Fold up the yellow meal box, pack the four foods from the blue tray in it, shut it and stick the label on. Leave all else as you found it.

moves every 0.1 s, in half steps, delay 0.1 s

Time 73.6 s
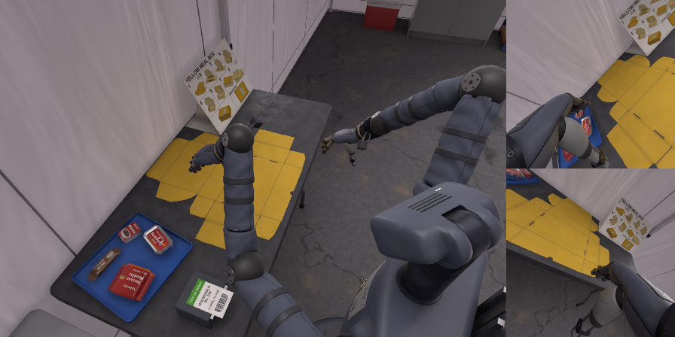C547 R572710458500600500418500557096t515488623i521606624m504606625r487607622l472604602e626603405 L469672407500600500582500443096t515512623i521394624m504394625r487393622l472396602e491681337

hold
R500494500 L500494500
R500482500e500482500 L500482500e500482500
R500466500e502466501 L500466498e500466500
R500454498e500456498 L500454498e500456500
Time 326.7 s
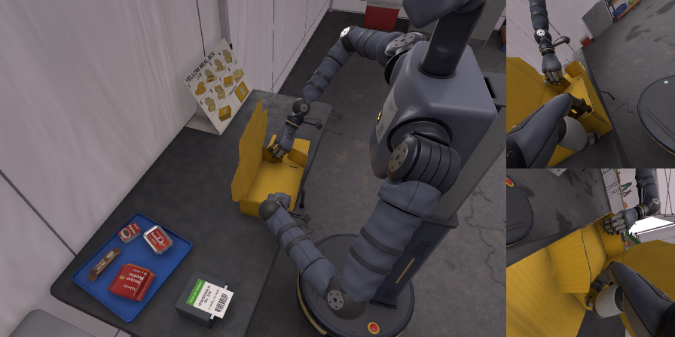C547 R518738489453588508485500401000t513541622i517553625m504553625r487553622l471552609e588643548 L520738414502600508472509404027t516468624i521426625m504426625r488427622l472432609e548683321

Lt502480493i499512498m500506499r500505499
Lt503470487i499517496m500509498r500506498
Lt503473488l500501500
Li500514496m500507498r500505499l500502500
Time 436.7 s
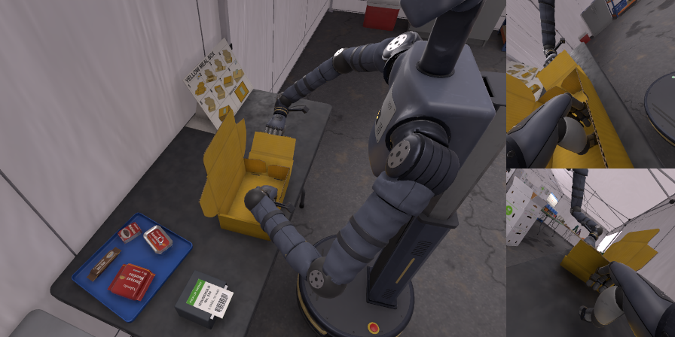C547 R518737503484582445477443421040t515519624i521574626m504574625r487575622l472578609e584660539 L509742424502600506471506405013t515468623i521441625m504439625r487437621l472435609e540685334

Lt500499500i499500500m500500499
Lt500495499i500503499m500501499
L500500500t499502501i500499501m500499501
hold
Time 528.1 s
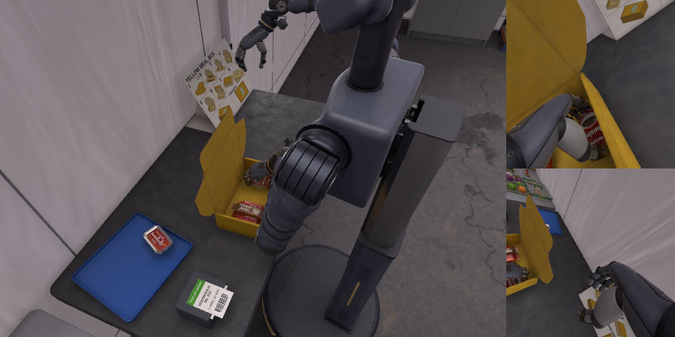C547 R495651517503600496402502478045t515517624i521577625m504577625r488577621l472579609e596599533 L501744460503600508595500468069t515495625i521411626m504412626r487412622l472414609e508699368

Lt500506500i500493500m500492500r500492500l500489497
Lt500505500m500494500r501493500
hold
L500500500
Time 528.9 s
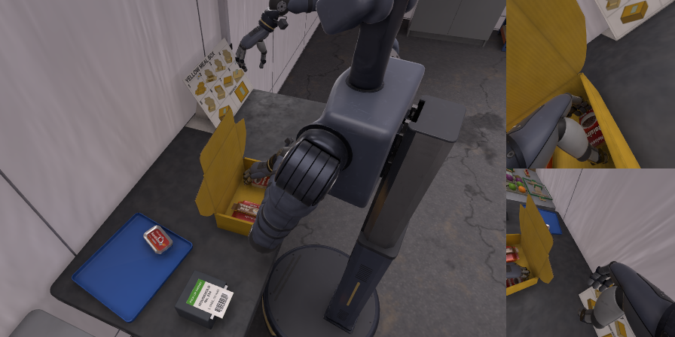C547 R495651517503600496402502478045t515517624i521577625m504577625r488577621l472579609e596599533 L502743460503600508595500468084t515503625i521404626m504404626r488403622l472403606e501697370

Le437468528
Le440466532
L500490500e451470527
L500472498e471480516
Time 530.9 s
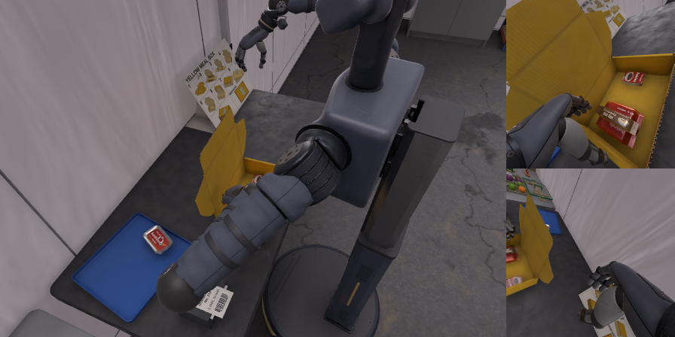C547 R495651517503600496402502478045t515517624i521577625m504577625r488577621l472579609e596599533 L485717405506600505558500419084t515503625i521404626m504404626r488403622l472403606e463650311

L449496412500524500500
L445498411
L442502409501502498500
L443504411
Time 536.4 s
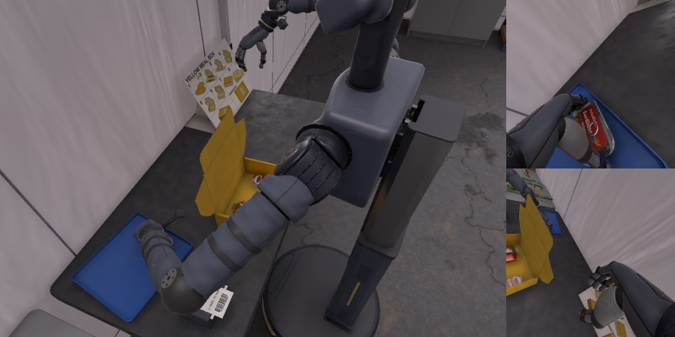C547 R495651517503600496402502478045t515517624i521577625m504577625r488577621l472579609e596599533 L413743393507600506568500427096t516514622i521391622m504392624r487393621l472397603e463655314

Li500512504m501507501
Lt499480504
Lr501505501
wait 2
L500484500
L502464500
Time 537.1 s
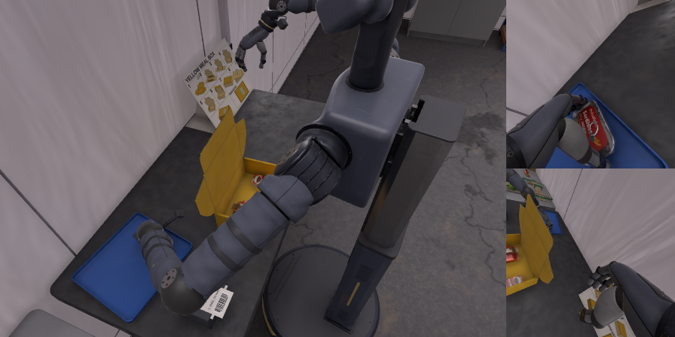C547 R495651517503600496402502478045t515517624i521577625m504577625r488577621l472579609e596599533 L413743393507600506568500427096t516514622i521391623m504393624r488394621l472398603e463655314

L502440500
L502428493500504502500
L504430466500510502500
L509444436500514500500
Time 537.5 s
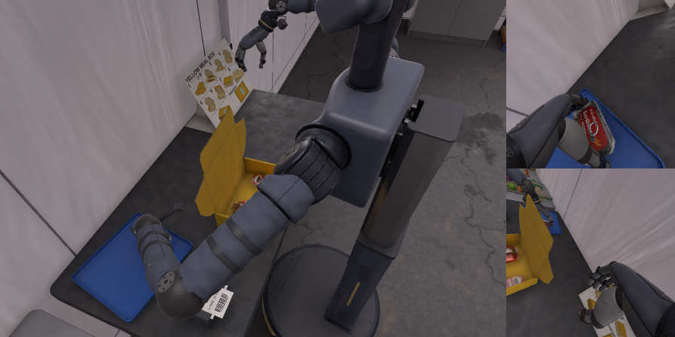C547 R495651517503600496402502478045t515517624i521577625m504577625r488577621l472579609e596599533 L413732393507600506567500426096t515514622i522391623m504393624r488394621l472398603e464649310

L517458421501514498500
L527470419501514498500
L546476429500518500500
L564478443500522500500
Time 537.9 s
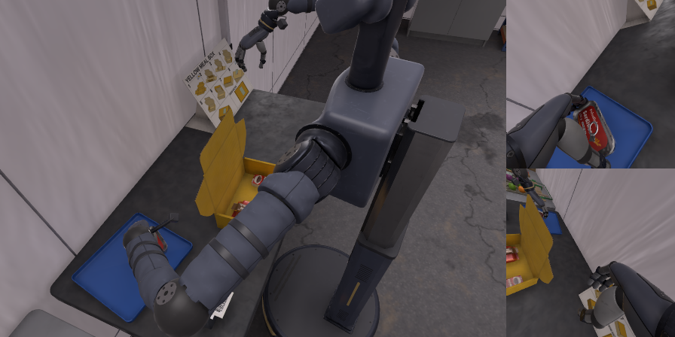C547 R495651517503600496402502478045t515517624i521577625m504577625r488577621l472579609e596599533 L418721375507600506558500418096t515514622i522391623m504393624r488394621l472398603e471633296

L576484450500522498500t498480504m500506501
L579490453500522498500
L580494455500522500500
L580496455500522500500
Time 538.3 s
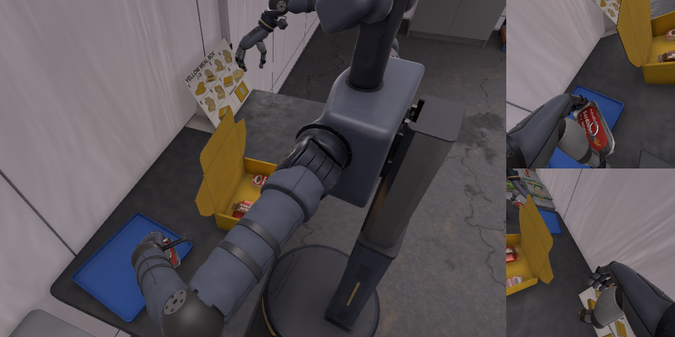C547 R495651517503600496402502478045t515517624i521577625m504577625r488577621l472579609e596599533 L432718365508600505545500411096t515514622i522391623m504393625r488394621l472398603e476624290

L581496459500524498500
L577496470500526498500
L570494499500522500500t500481504r500506502
L560496526500516500500
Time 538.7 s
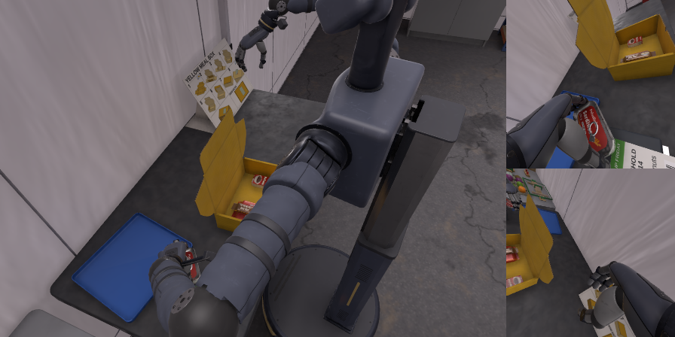C547 R495651517503600496402502478045t515517624i521577625m504577625r488577621l472579609e596599533 L449718356509600503529500404096t515514622i522392623m504393625r488394621l472398603e482613286

L549498541
L543498547500502498500i499512503r500505501
L539498550
L540498552
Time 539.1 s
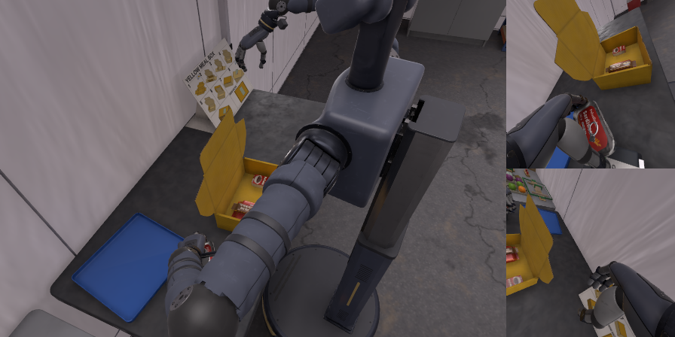C547 R495651517503600496402502478045t515517624i521577625m504577625r488577621l472579609e596599533 L462717365509600502521500402096t515514622i521392623m504393625r487394622l472398603e480614287

L538496552502500500500
L538498554
L544498561
L550500568500498500500
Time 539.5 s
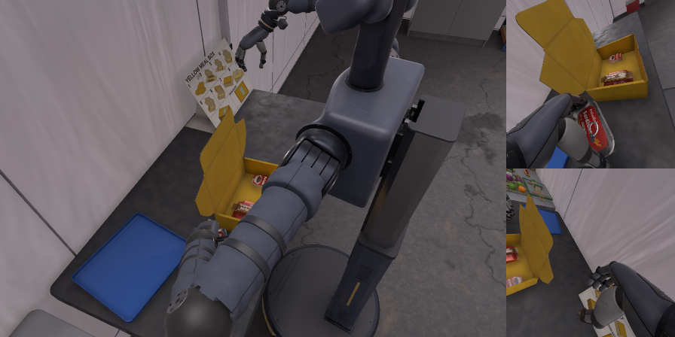C547 R495651517503600496402502478045t515517624i521577625m504577625r488577621l472579609e596599533 L470717375510600503521501402096t515514622i521392623m504393625r487394621l472398603e479620288

L547500571500492500500
L542500570500484500500
L537498573500474500500
L532498577500468502500
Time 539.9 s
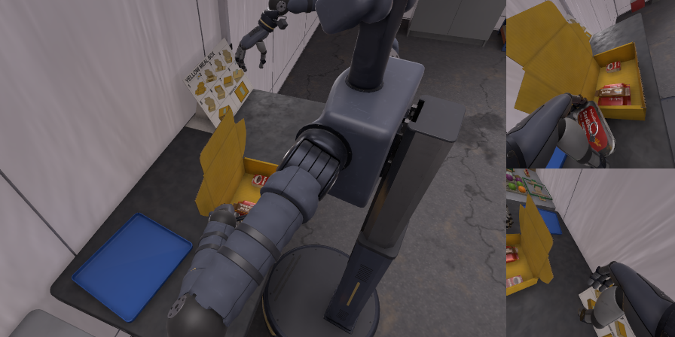C547 R495651517503600496402502478045t515517624i521577625m504577625r488577621l472579609e596599533 L480717390510599503527500404096t515514622i521392623m504393625r487394621l472398603e475635293

L525498576500468502500
L523498575500468500500
L523498575500466500500e512614580
L523496575500466500500
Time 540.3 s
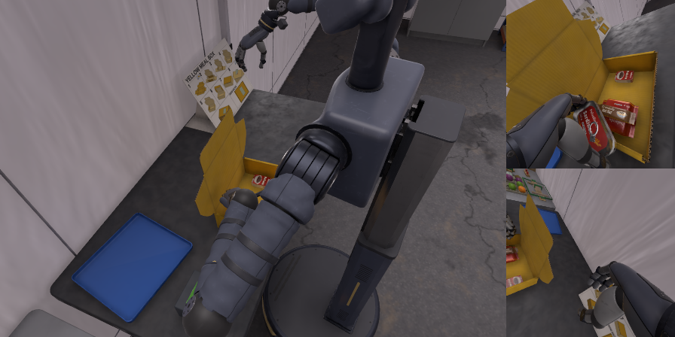C547 R495651517503600496402502478045t515517624i521577625m504577625r488577621l472579609e596599533 L487717409508599505553500415096t515514622i521392623m504393625r487394621l472398603e477666309

L524496570500468500500
L524500564498468500500
L521502561498468500500
L518504557500468500500t499482504m500506501r501505501
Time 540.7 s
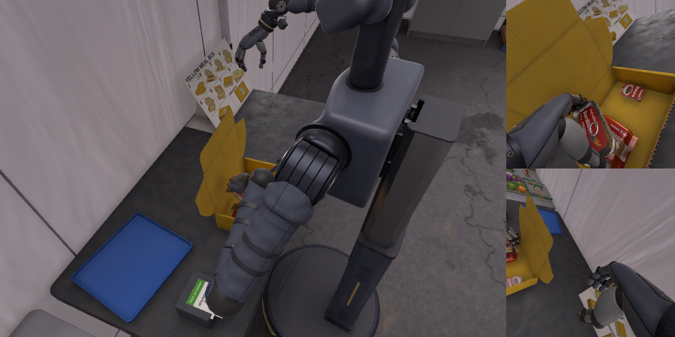C547 R495651517503600496402502478045t515517624i521577625m504577625r488577621l472579609e596599533 L491717422507599507570500429096t515514622i521392623m504393625r487394621l472398603e482682324

L518504555500468500500
L517502553500468500500e538540587
L515504550500470500500
L511506545498472500500
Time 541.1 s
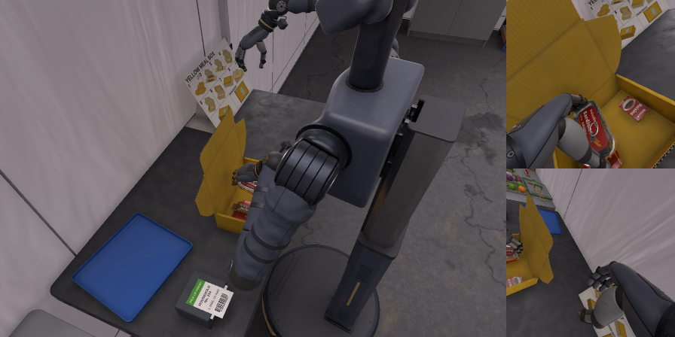C547 R495651517503600496402502478045t515517624i521577625m504577625r488577621l472579609e596599533 L495717434506599508586499448096t515515622i521393623m504394625r488394621l472398603e492694343

L508504533498478500500
L506502523500484502500
L503500512
hold
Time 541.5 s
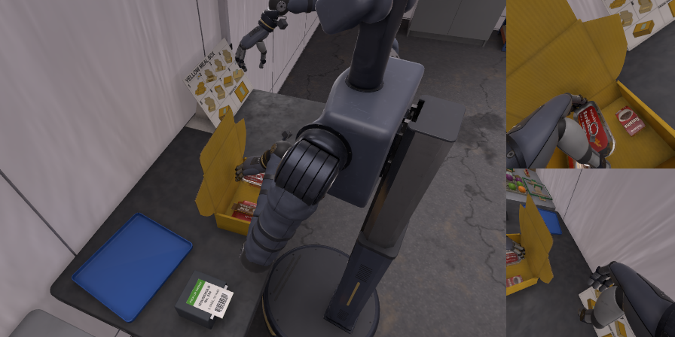C547 R495651517503600496402502478045t515517624i521577625m504577625r488577621l472579609e596599533 L497719442504600509593500464096t515515622i521393623m504394625r488394621l472398603e499697355

hold
L500508498500500500500
L500518500500498500500
L500530500500496500500
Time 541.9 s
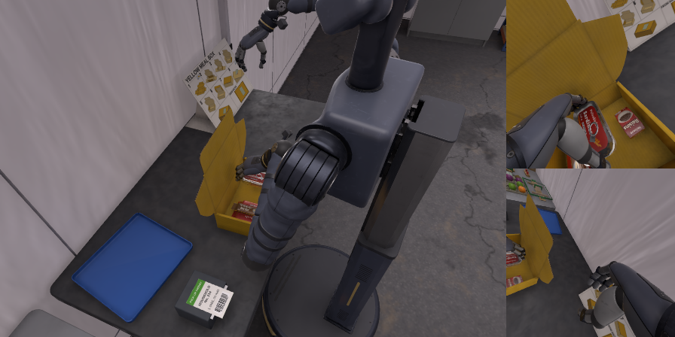C547 R495651517503600496402502478045t515517624i521577625m504577625r488577621l472579609e596599533 L497720443503600509594500465096t515515622i521393623m504394625r488394621l472398603e499698355

L502536500500496500500
L502542501500496500500e504500491
L500544502e502500493
L498546500e504502491
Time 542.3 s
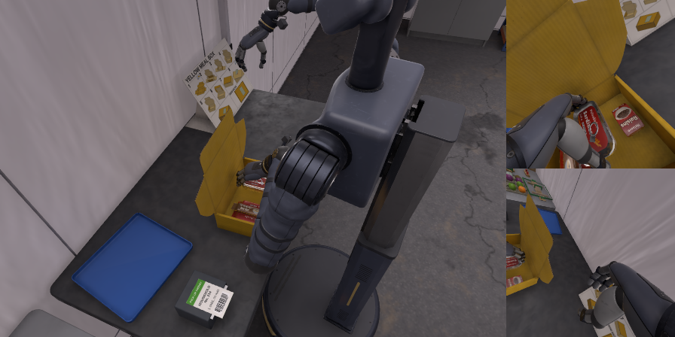C547 R495651517503600496402502478045t515517624i521577625m504577625r488577621l472579609e596599533 L498728443503600509595500468096t515515622i521393623m504394625r488394621l472398603e501698353

L500546500e506502490
L500542500e504500491
L500538498e502500493
L500530498
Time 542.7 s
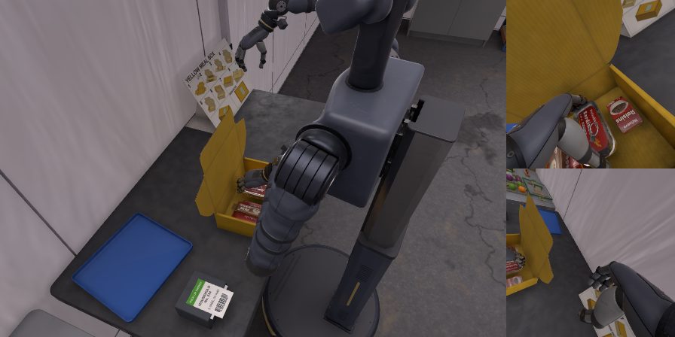C547 R495651517503600496402502478045t515517624i521577625m504577625r488577621l472579609e596599533 L497738443503600509595500468096t515515622i521393623m504394625r488394621l472398603e502698352

L502522500
L502512500
hold
hold
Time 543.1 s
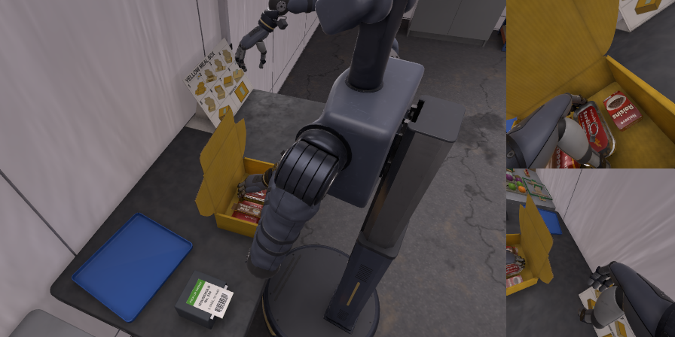C547 R495651517503600496402502478045t515517624i521577625m504577625r488577621l472579609e596599533 L497743443503600509595500468096t515515622i521393623m504394625r488394621l472398603e502698351

L500500500t499487503i501507502m500504500r500504501
Lt500496501i500502501m500501500r500501500
Lt500501500i500499500m500499500r500499500l500499500
Lt500502500i500498499m500498500r500498500l500498499
L500488500t500503499i500498498m500497499r500497499l500497498
L500474500t500502499i500496497m500496498r500496498l500495497
L500460500t500506496i500492495m500495497r500494497l500495497
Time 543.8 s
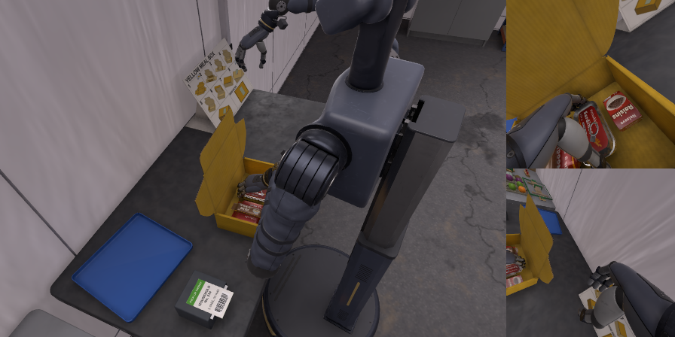C547 R495651517503600496402502478045t515517624i521577625m504577625r488577621l472579609e596599533 L497742443503600509595500468096t515518621i521390622m504391624r487392621l472397603e502698351

L500450500t500504497i500495497
L500442500t500501499i500499500l500496497e491498513
L500440498t500498501i500504503r500500499e487496516
L499440496l500497498e491498515
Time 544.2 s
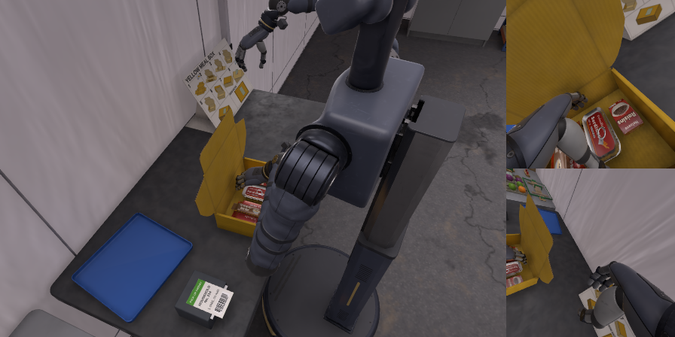C547 R495651517503600496402502478045t515517624i521577625m504577625r488577621l472579609e596599533 L497731443503600509595500468096t515522618i521384618m504387622r487386618l472392600e501698353

L501440496t500498500e493498514
L500444492505502497500e490496500
L499454488509506496500t500499500
L498468484510508498500
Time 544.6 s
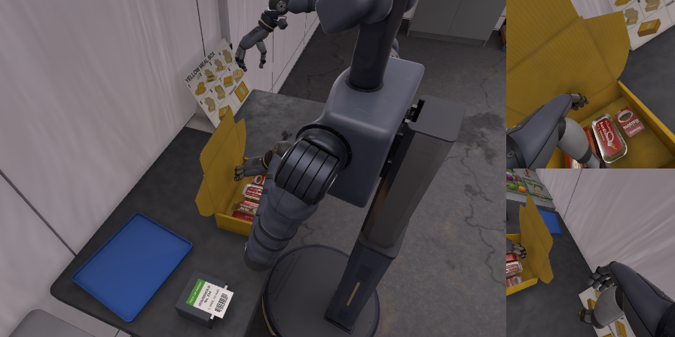C547 R495651517503600496402502478045t515517624i521577625m504577625r488577621l472579609e596599533 L498718442504599511594500467096t515519619i521388621m504387621r487387618l472389598e499697355

L499478486510506498500
L500488490
hold
hold
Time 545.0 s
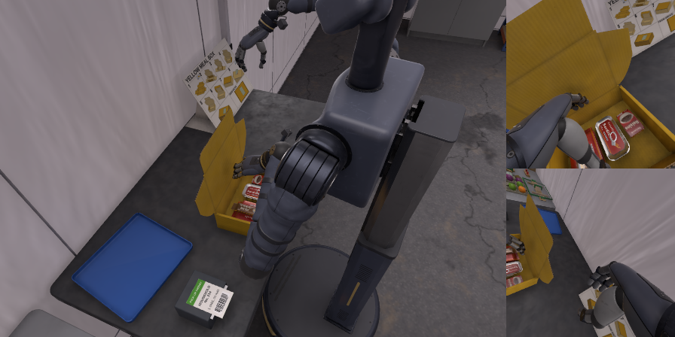C547 R495651517503600496402502478045t515517624i521577625m504577625r488577621l472579609e596599533 L497713439507598517593500463096t515519619i521388621m504387621r487387618l472389598e498697350

hold
B499500500
L500500500 B492500506
B478500516
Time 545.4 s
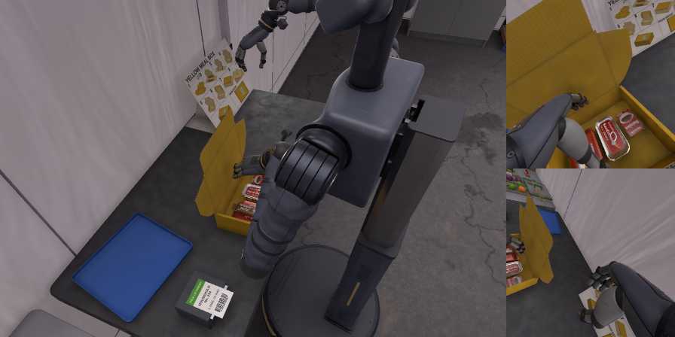C547 R495651517503600496402502478045t515517624i521577625m504577625r488577621l472579609e596599533 L497713439507598516593500463096t515519619i521388621m504387621r487387618l472389598e498697350

B463499529
R510494491 Lm500501500 B452498539
R508494490 L506496492 B445498543
L501498496502500500500 B444498541
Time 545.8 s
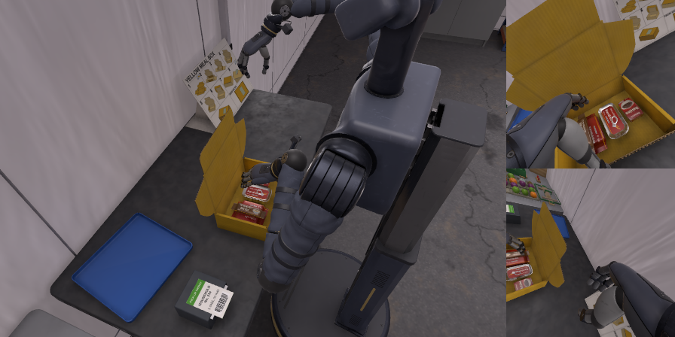C547 R499651505503600496404502471045t515517624i521577625m504577625r488577621l472579609e599599527 L507713427506598517595500470096t515519619i521388621m504387621r487387618l472389598e514697338

B448498539
R497502505 B456498533
B469499523
L497502503 B484499511
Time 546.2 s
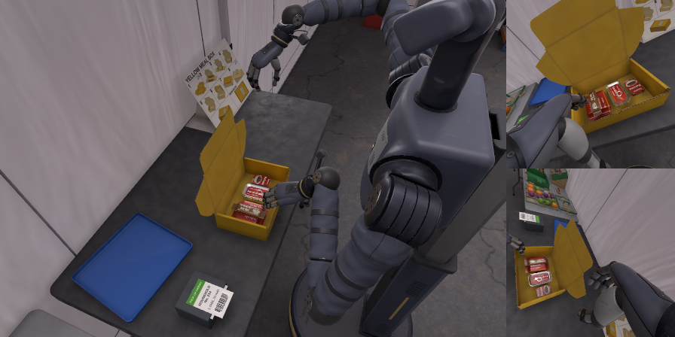C547 R508651484503600497408502460045t515517624i521577625m504577625r488577621l472579609e603599519 L524713409504598518598500481096t515519619i521388621m504387621r487387618l472389598e541697321

R495504503
hold
L497502503
hold
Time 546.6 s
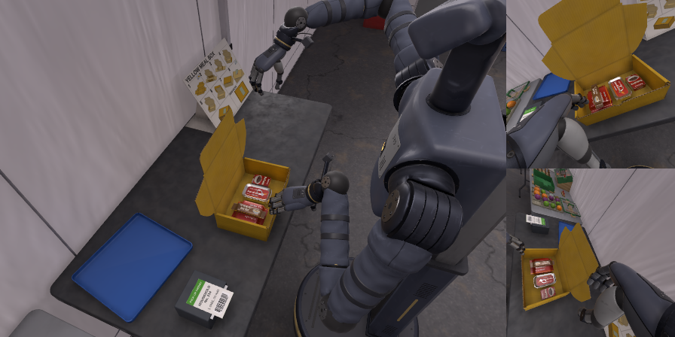C547 R509651481504600497409502458045t515517624i521577625m504577625r488577621l472579609e604599518 L527713406503598518599500483096t515519619i521388621m504387621r487387618l472389598e546697318

hold
hold
R498500500
hold
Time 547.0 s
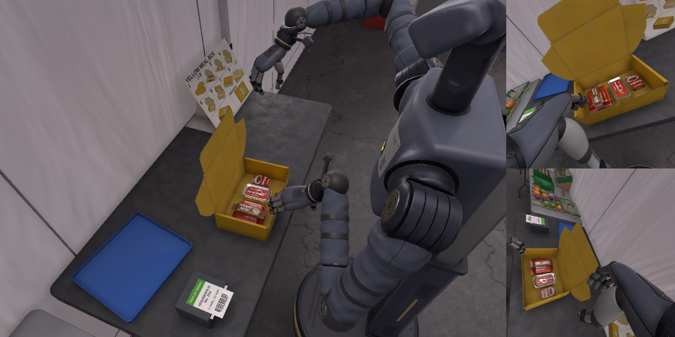C547 R509651481503600497409502458045t515517624i521577625m504577625r488577621l472579609e604599518 L527713406503598518599500483096t515519619i521388621m504387621r487387618l472389598e546697318

hold
R502506510494502500500t500501500i500499500m500499500r500499500l500498500 L493498487504502499500t500499501i500501501m500501501l500504503 B500500500
R501512522487506499500t500503500r500498500 L485496473510504498500t500491505i500509505m500509504r500508504l500513508
R498520533481508499500t500509499i500495500m500498500 L473494459516504496500t500489505i500512505m500511504r500510504l500514508
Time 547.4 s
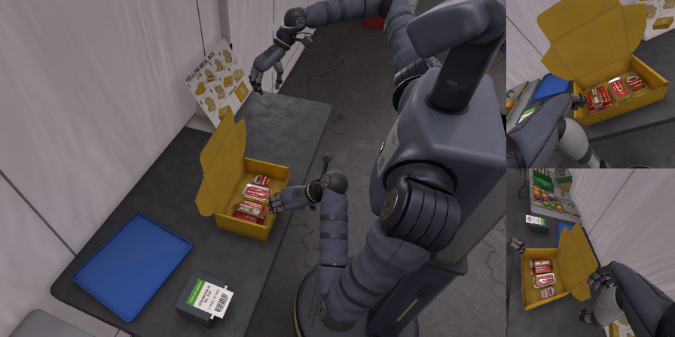C547 R509651482504600495409501459045t515517624i521577625m504577625r488577621l472579609e605600518 L526713405504598519598500482096t515519619i521388621m504388622r487387618l472390598e545696317

R496526542477510498500t500503500i500498500m500499500 L465492451521506495500t500488504i500513504m500511503r500510503
R495532547474512496500t500508499i500495500m500497500 L457490445523506494500t500490502i500509501m500511501r500510501
R493534547472512497500t499496501i500501500m500499500 L454490441525508494500i500512500m500512500r500513500l500502501e485434382
R493532545470514497500 L451490444526508496500t500497500i500510500m500511500r500513500l501508503e484420386
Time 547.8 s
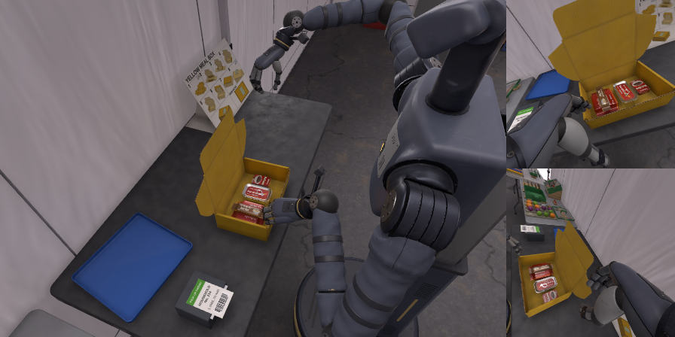C547 R509657491504597478406497466036t516523624i521573625m504575625r488575621l472577609e607605519 L519711396509594532598499478089t515505625i521403626m504401626r487399621l472403606e544689297

R494532541470514497500 L451490446525508494500t500493500i500511500m500511500r500512500l501516503e491416399
R493534539471514499500t500498500 L452490450527508493500t500490500i500511500m500512500r500512500l501518502e494416411
R493534537471514499500 L453490454527508493500t500490500i500510500m500512500r500512500e494416425
R492532533470514497500 L454490458525506494500t500491500i500509500m500507500r500510500l500504500e493420440
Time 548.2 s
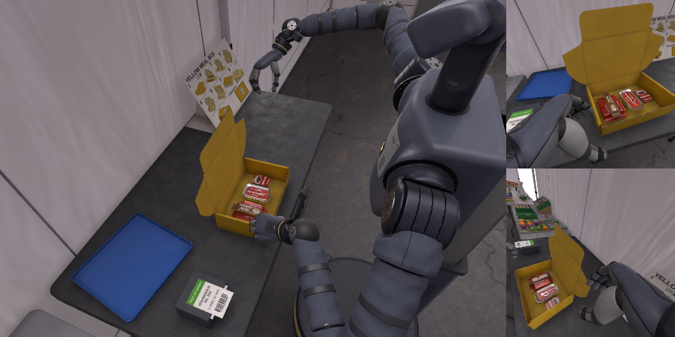C547 R507664499503590456403492477040t515519625i521574625m504574625r488575621l472577609e606611520 L509709385516586549596499472066t515497625i521416626m504415626r488415621l473419609e541671275

R491532531470512497500 L455488462527506493500t500491500m500506500r500505500
R490532527470512497500 L454490466527504493500t500491500r500503500
R489532523470514497500 L451490469527500493500t500501500i500502500m500501500
R488534519470514497500 L448492474527500491500t500494499i500505499m500503499
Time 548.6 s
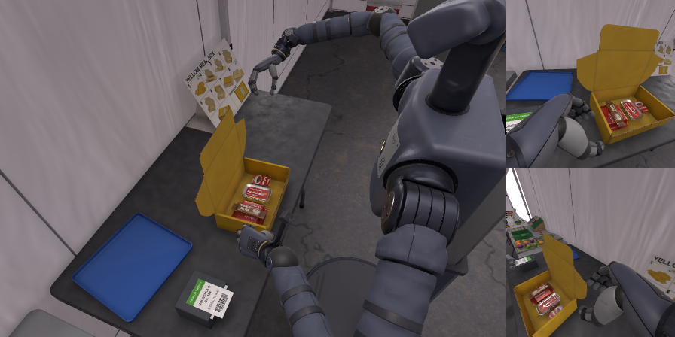C547 R505671506498576434401490491040t515519624i521574625m504574625r488575621l472577609e601617520 L498705376523572566594499467045t515485625i521425626m504425626r488425621l473423609e538652263

R490532517472512497500 L445490479525500492500t500497500i500500499m500501500
R493522512479510497500 L457492486519500495500t500493499i500502499m500502499
R496514507487506499500 L471494491512500497500t500498500i500497500m500499500
R499510502492504500500 L481496497508500498500
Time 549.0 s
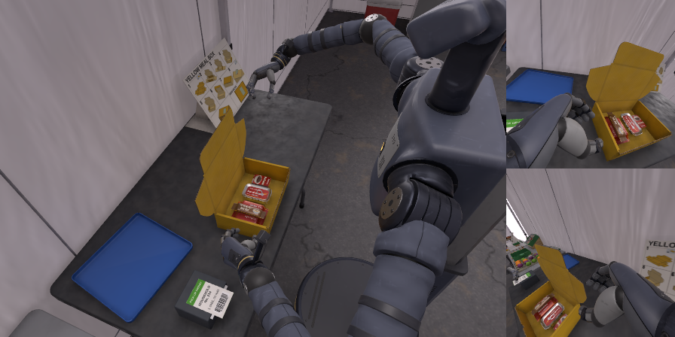C547 R503676508494563423400491500040t515519624i521574625m504574625r488575621l472577609e597621519 L488703373527560576594500467040t515482625i521427625m504426625r488425621l473423609e531644263

R499508502492504500500 L483496496507498496500
R497508505492504500500 L482498494507498496500e464462513
R497510505491504498500 L480498493508500498500e470468512
R497512503491504498500 L476498494508500498500
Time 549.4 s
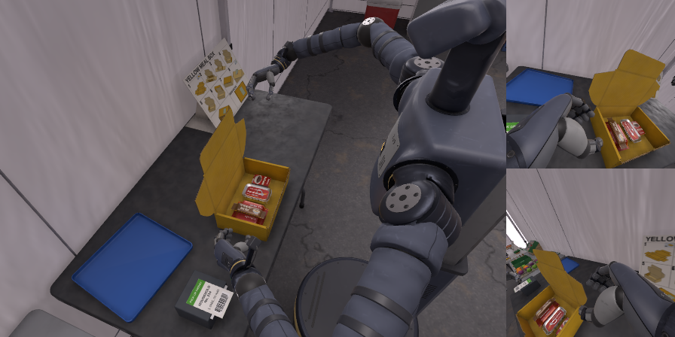C547 R502678509491557419401491504040t515519624i521574625m504574625r488575621l472577609e595624519 L483702372527554580595500468041t515481625i521425625m504425625r488425621l473423609e522635266

R493520504485506498500 L464496495513500495500
R491528504475510498500 L445490493521500493500
R486534503470514497500 L435490498525502492500
R481534499470514497500 L435492504527502491500
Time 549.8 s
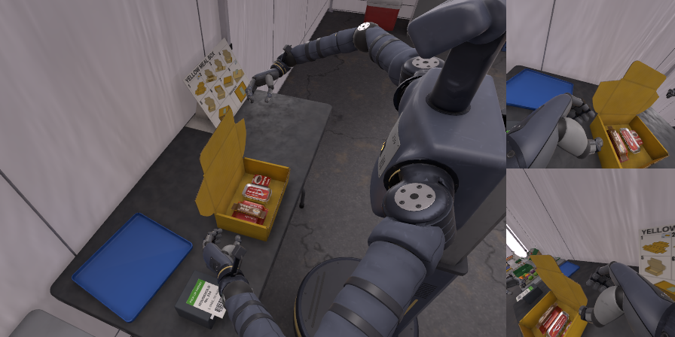C547 R501682510488547413401493510040t515519624i521574625m504574625r488575621l472577609e592628518 L475700371529544585595500468041t515481625i521425625m504425625r488425621l473423609e517633269

R480532495470514497500 L439494511527500491500
R481532490470514497500 L443494518526498489500
R480534486470514497500 L447494528524498488500
R479534483470512497500 L451496535521498486500
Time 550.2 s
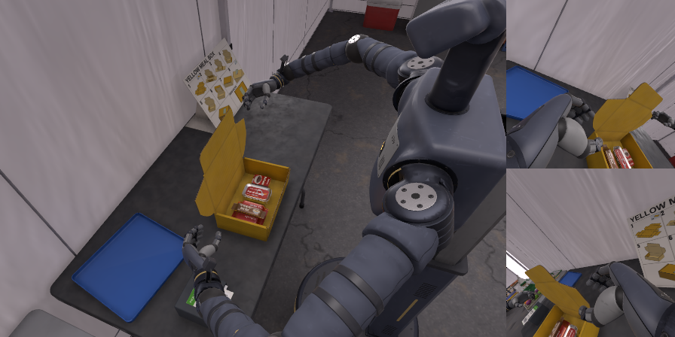C547 R496688509479527406402498521040t515519624i521574625m504574625r488575621l472577609e587637515 L462698374532524592594500467041t515481625i521425625m504425625r488425621l473423609e509636278

R479532483470512497500 L456498540521498484500
R481530482474512496500 L463500542518498483500
R485524483479510497500 L472500538513498486500
R490518486485508500500 L483498529510498491500
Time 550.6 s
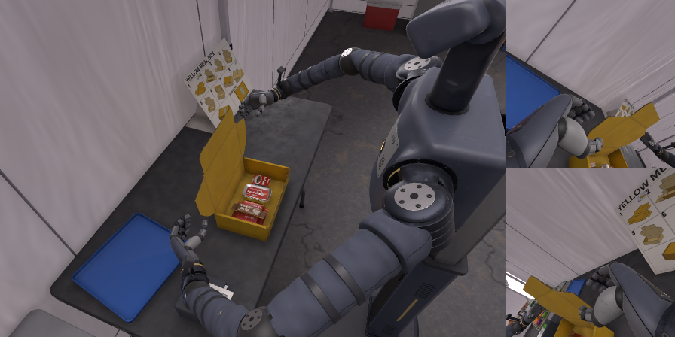C547 R491695505471507405405506530040t515519624i521574625m504574625r488575621l472577609e583646511 L452697383533506594594494467041t515481625i521425625m504425625r488425621l473423609e502642290

R496508491492504500500 L491496515
R499502496 L497498505
L500500500
hold
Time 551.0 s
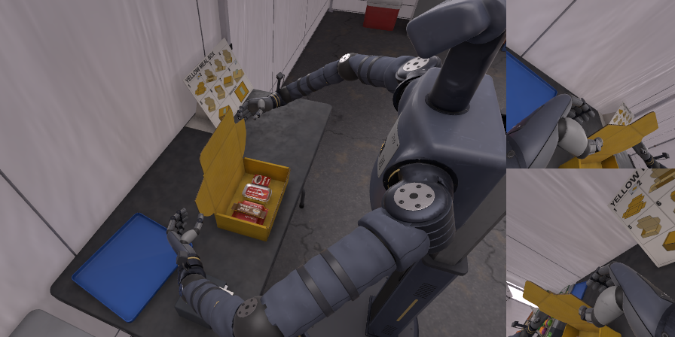C547 R489697503468500405406509532040t515519624i521574625m504574625r488575621l472577609e582650510 L450696387533500595594491468041t515481625i521425625m504425625r488425621l473423609e501645294

hold
hold
R498498492 L503500505
R496496484 L505500513
R492496475 L508500523
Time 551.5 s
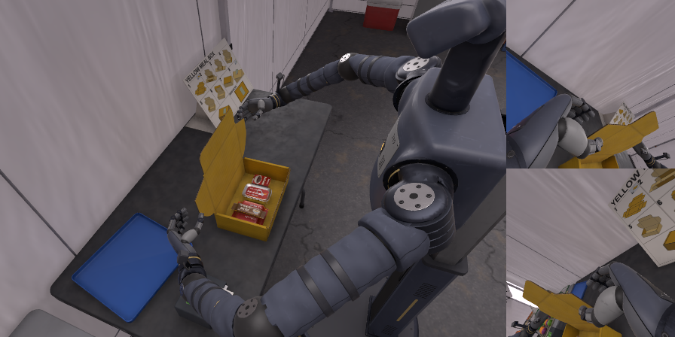C547 R489697502468500405406509532040t515519624i521574625m504574625r488575621l472577609e582649510 L450696387532501595594491468041t515481625i521425625m504425625r488425621l473423609e501645294

R490498469 L507498529
R489500466 L508498533
R489500466e499492504 L511500536
R491498465e499492502 L513500534e494504516
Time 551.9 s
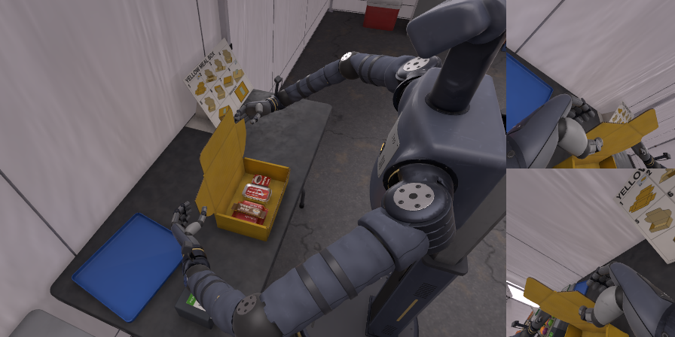C547 R487696494468500405406509532040t515519624i521574625m504574625r488575621l472577609e583648511 L452696395533500595594491468041t515481625i521425625m504425625r488425621l473423609e500647297

R492498469e500496502 L510498531
R494500475 L506498525
R493500481 L505502519
R496496491
